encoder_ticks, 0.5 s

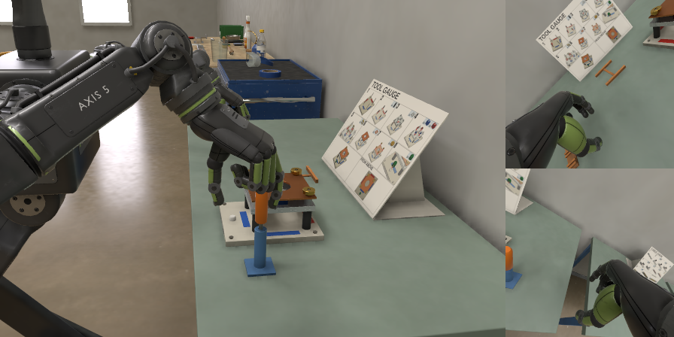R joints 83 88 -53 123 78 -89 47, 393 -400 248, 1 0 -100, 97 -26 1, 41, tips 15 9 124, 15 85 126, 7 44 74, -10 40 66, -22 39 60. L joints 76 87 -74 113 79 -55 17, 448 389 114, 0 0 -100, -98 20 0, 46, tips 15 -16 125, 23 -77 125, 6 -78 126, -10 -40 66, -21 -39 60. Torso joints 399. Base. Camera 318 -952 517, 14 92 -37, 99 -14 2
2987,3055,1443,3446,2934,1030,2579,41,15,9,124,15,85,126,7,44,74,-10,40,66,-22,39,60,2908,3037,1201,3333,2952,1417,2246,46,15,-16,125,23,-77,125,6,-78,126,-10,-40,66,-21,-39,60,399,0,0,2048

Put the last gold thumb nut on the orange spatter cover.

2992,3049,1448,3442,2937,1020,2577,40,14,9,124,15,85,125,7,44,74,-10,40,66,-21,39,60,2881,3102,1195,3126,3110,1466,1995,46,15,-16,125,23,-78,125,6,-78,126,-10,-40,66,-21,-39,59,395,0,0,2048
